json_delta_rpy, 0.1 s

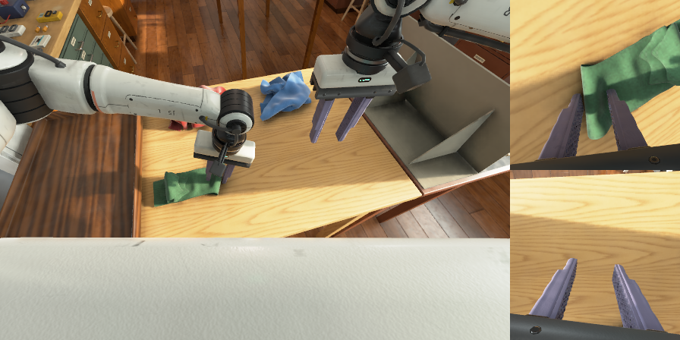R 420 -160 178, 0 0 -100, -8 100 0, 49. L 398 109 20, 1 29 -96, 4 96 29, 34. Base. Head 0 60. Camera 137 0 511, 50 0 -87, 0 -100 0

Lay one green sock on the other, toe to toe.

{"left": {"position": {"x": 0.5, "y": 0.9, "z": 0.5}, "rotation": {"roll": -0.5, "pitch": 0.0, "yaw": 0.0}, "grip": 0.24}}
